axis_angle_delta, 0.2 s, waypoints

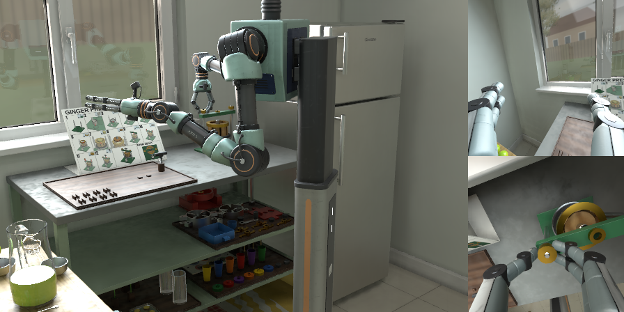R 582 -559 212, 0 1 -100, -70 -71 0, 20, tips 0 -19 145, 12 18 146, -12 19 147. L 549 249 373, 100 -2 8, -1 -98 -18, 126, tips 0 75 145, 12 -74 147, -12 -74 147. Base. Camera -517 1692 650, 37 -89 -26, -92 -38 -1

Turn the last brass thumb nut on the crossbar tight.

right position: 0.0 0.0 0.0; rotation: 0.00 0.00 -1.00 51.8; gripper: 0.6; thumb: 0.0 1.1 -0.4; index: 0.0 -1.0 -0.3; middle: 0.0 -0.9 -0.3
left position: 0.0 0.0 0.0; rotation: -0.96 -0.24 -0.13 0.2; index: 0.0 0.0 0.0; middle: 0.0 0.0 0.0
base: -0.1 0.0 -0.1
